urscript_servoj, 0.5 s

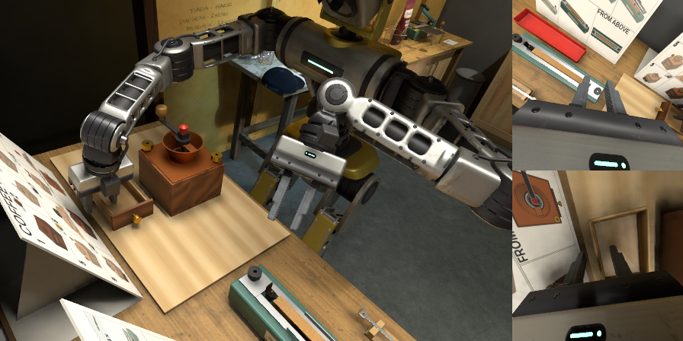R joints 82 7 -88 41 -106 91 126, 594 -142 36, 0 -21 -98, -100 3 -1, 44. L joints 91 53 -79 129 -125 101 89, 462 225 215, 63 23 -74, 34 -94 1, 28. Torso joints 380. Base. Camera 854 452 643, -63 -49 -61, -70 70 16
servoj([1.4234, 0.1304, -1.5351, 0.7168, -1.8528, 1.5896, 2.1981]) # right
rq_move(154) # right
servoj([1.5934, 0.9314, -1.3748, 2.2479, -2.1734, 1.7543, 1.5489]) # left
rq_move(190) # left
set_torso([0.380])
set_base([0.000, 0.000, 0.0000])

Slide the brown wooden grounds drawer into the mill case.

rq_move(255) # right
set_base([0.000, 0.000, -0.0002])
